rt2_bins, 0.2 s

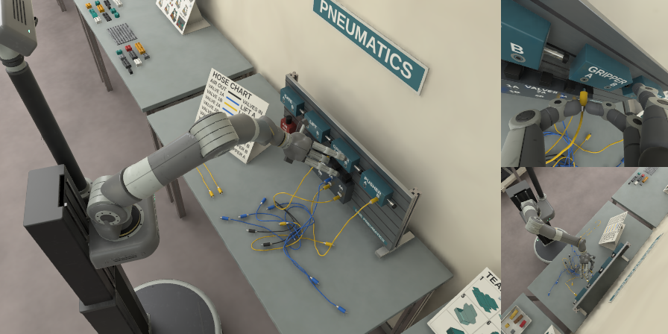R 788 156 276, 79 -15 -60, 23 -83 50, 6, tips 0 -17 159, 30 93 177, 0 11 160, -30 92 177. Base. Camera 299 -835 1515, 14 63 -76, 97 -24 -2

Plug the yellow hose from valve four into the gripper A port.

0 128 128 128 128 128 128 255 128 128 128 128 129 127 128 128 128 128 130 127 128 128 128
